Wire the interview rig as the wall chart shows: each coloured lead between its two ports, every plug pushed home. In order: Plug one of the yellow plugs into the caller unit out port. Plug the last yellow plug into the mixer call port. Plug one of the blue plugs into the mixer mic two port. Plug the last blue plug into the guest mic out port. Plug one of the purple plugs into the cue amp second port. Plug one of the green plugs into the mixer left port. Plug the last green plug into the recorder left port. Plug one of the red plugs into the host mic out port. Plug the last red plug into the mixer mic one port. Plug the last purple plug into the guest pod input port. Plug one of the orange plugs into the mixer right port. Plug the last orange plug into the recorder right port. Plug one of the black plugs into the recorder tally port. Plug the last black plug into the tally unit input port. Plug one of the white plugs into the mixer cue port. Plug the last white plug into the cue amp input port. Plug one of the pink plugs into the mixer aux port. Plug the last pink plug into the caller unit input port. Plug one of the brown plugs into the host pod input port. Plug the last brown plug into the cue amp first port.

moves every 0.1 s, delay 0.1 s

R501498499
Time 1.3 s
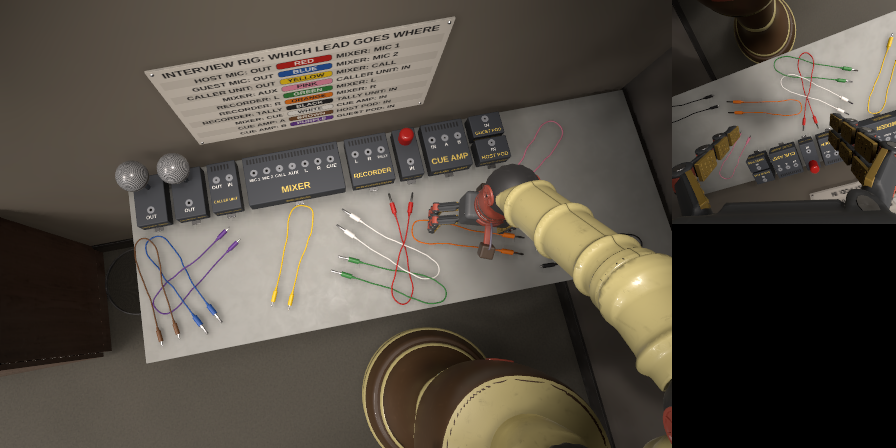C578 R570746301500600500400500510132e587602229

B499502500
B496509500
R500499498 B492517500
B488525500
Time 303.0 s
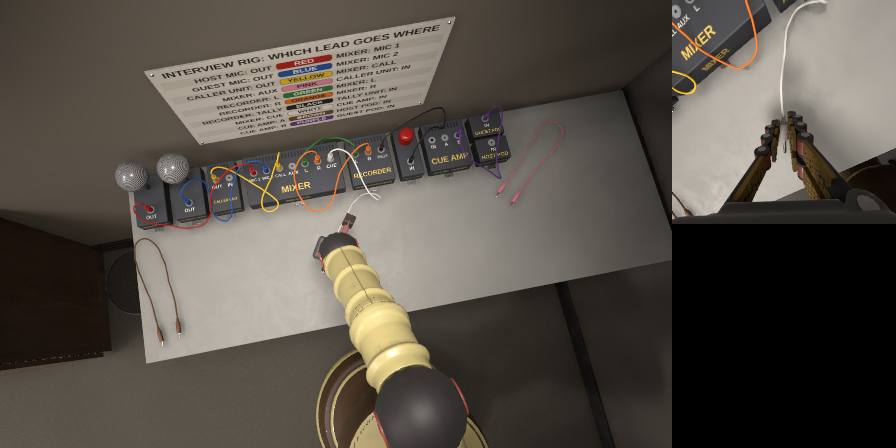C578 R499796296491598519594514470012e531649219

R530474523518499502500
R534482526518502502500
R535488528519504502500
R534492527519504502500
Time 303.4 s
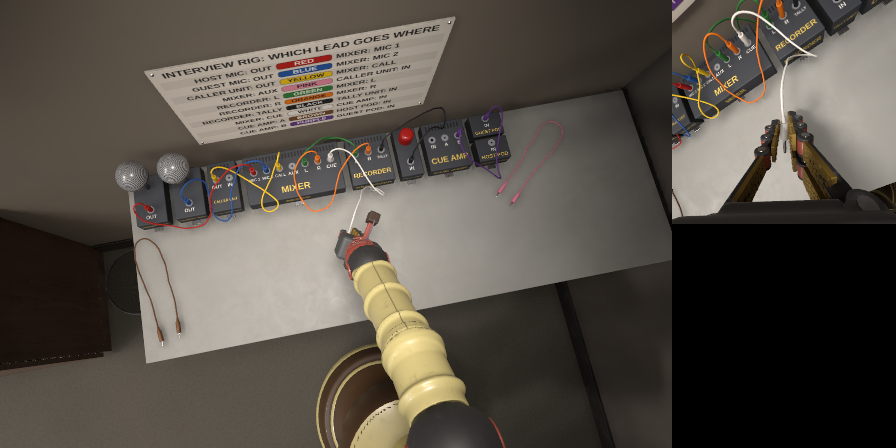C578 R510789306488591541593524474012e537646213

R535493527519504501500
R541493527518504500500
R547492529518505499500
R548493532518504497500
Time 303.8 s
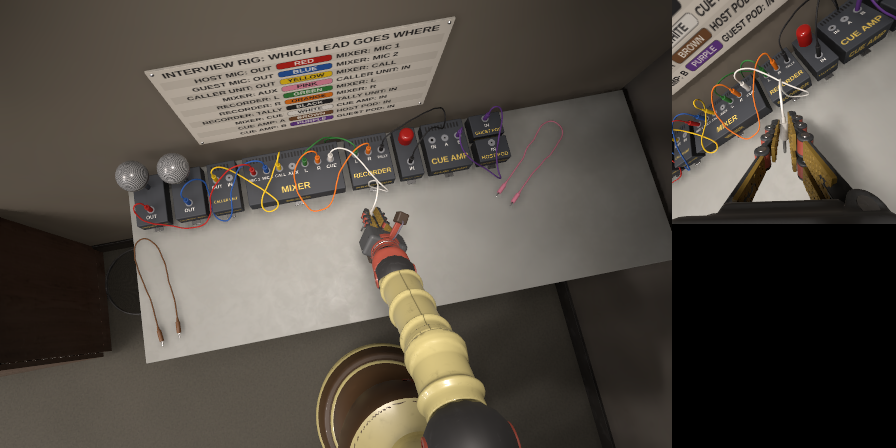C578 R525786318489576564591533477012e542648213

R547494534517502495500
R545493533517499493500
R544492531516496491500
R542492529516494490500
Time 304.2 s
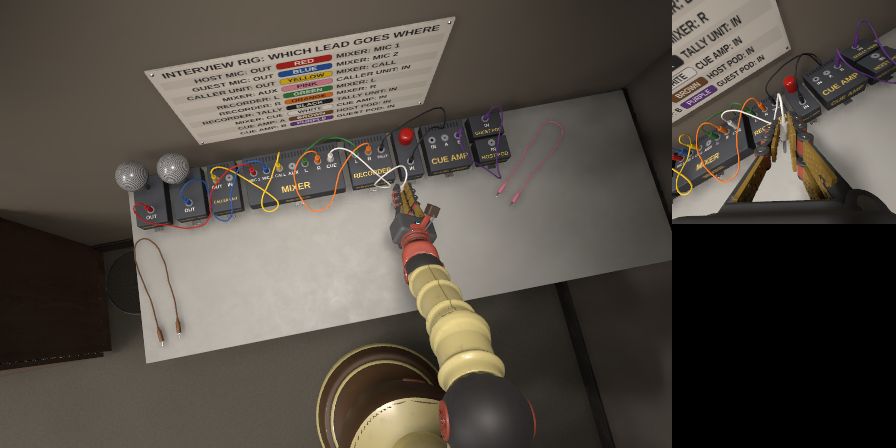C578 R544784333494559581594531485012e548653220

R541493529515493491500
R539493528515492491500
R537493528515492491500
R534495529515492491500
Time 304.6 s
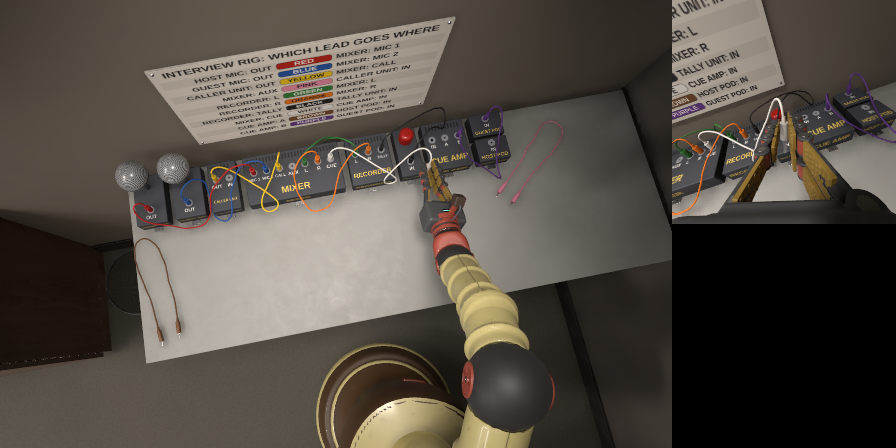C578 R562781348490539592598518504012e561664231

R530498533515492492500
R519504536516491493500
R508510536516491494500
R499516533514492496500
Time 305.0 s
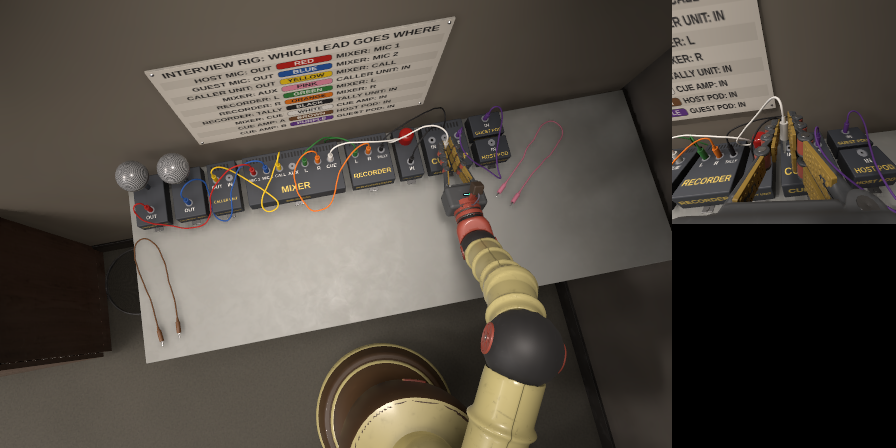C578 R570781361481521596598506518012e569674241

R495519528512493498500
R495521519508496499500
R497522511
R498518505501500500500
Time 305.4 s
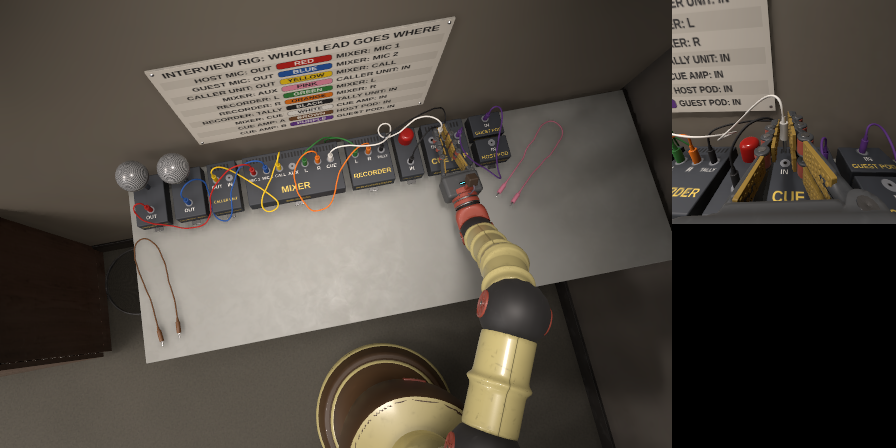C578 R569790372474508596597500526012e573693253

R498512502
R499505500
hold
R500499499
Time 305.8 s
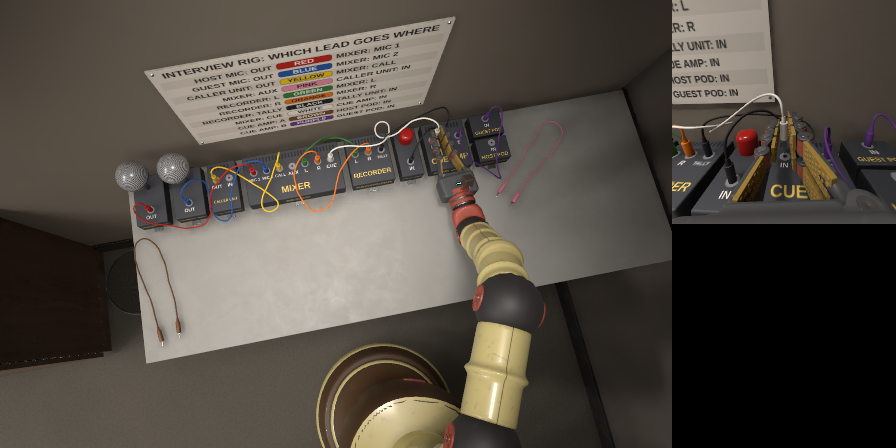C578 R568795373474507596597500526012e573699256

hold
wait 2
R499498499
hold
hold
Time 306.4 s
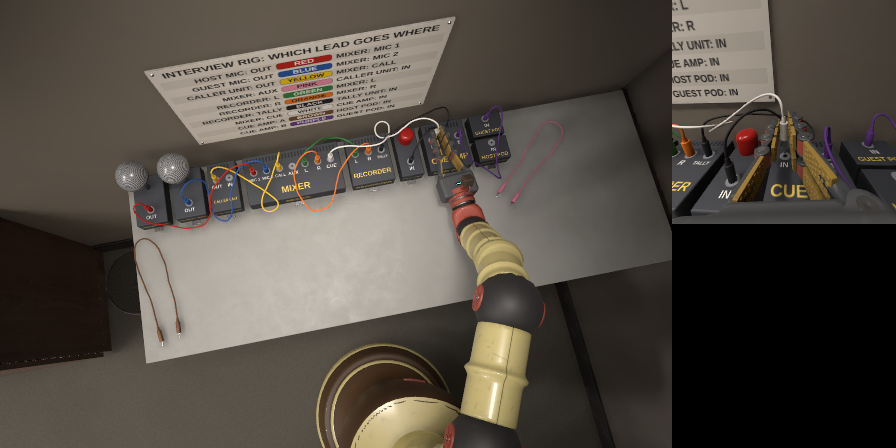C578 R568795373474507596597500526012e573699256

hold
R500499499
R500501500
R500503500
R500504500
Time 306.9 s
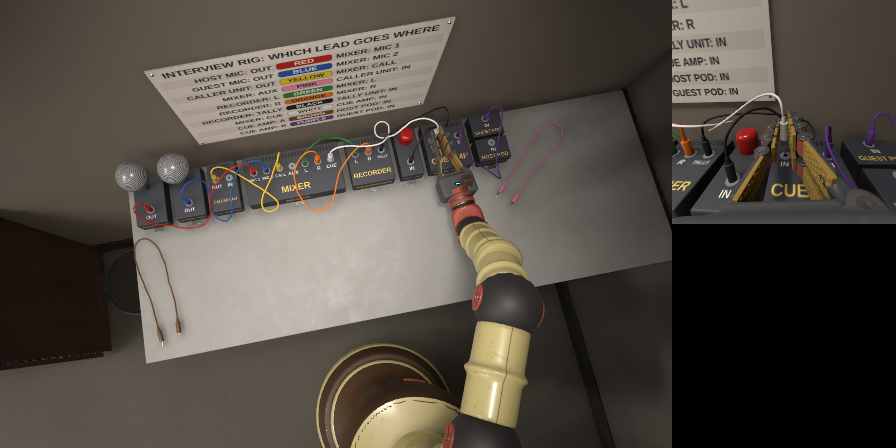C578 R568796374474507596597500526012e573699256

R500504499
R500503498
R500503498
R500505499
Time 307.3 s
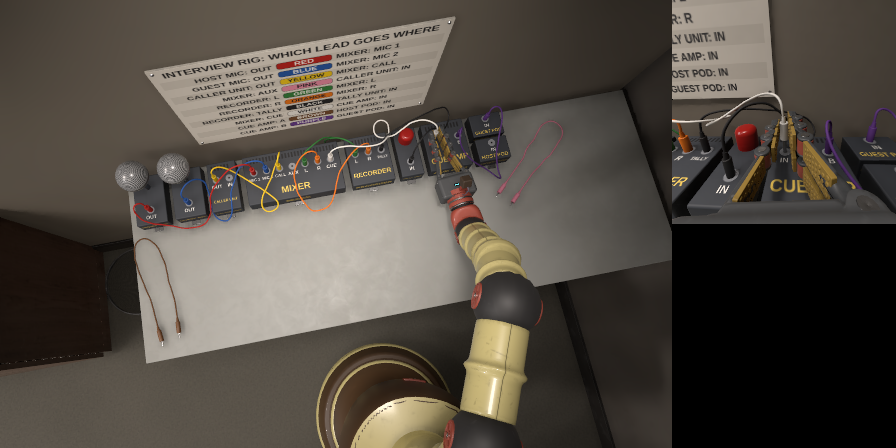C578 R568798374474507596597500526012e573702257

R499505499
R499504499
R499504499
R499505498
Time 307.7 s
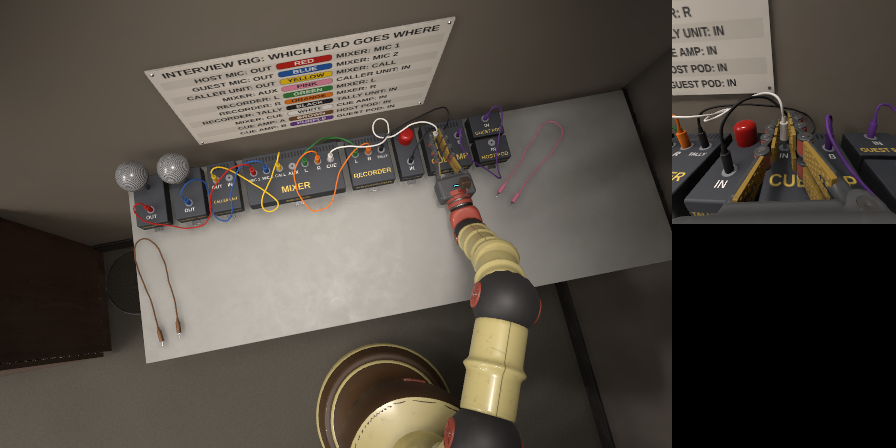C578 R568800374474507596597500526012e573704258

R499506498
R499506497499500500500
R499506497
R499508497498500500500
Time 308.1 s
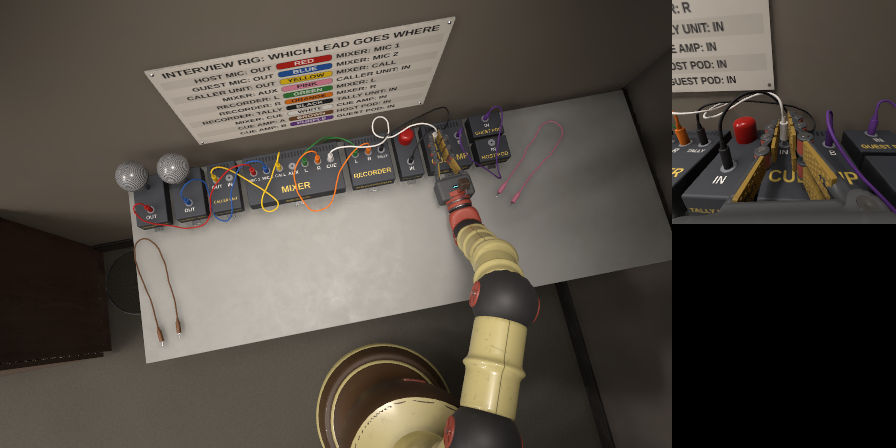C578 R568802374474507596597500526012e574705258

R499510496
R499511496
R499511496
R499510497
